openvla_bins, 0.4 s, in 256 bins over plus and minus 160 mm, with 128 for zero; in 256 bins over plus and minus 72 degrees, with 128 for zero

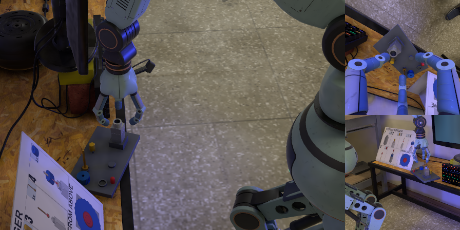R -133 0 1425, -5 73 68, 11 68 -73, 58, tips 0 -37 147, 32 19 146, -32 18 147. Camera 1102, 2 -74 -67

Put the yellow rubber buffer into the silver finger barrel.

116 134 127 132 130 125 68 128 138 128 120 123 128 137 123 128
